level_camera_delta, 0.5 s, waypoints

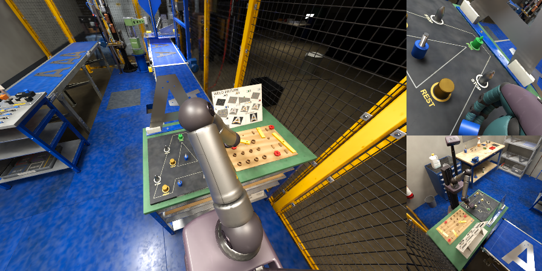R 54 707 533, -2 100 3, -68 -4 73, 18, tips 15 30 124, 23 63 125, 7 64 125, -10 43 56, -22 42 51. Base. Camera 758, 0 72 69, 100 0 0

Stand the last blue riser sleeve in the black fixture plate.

R498500498530506464485t501513496i499494498m499494498r500500500l500500500 B500500500
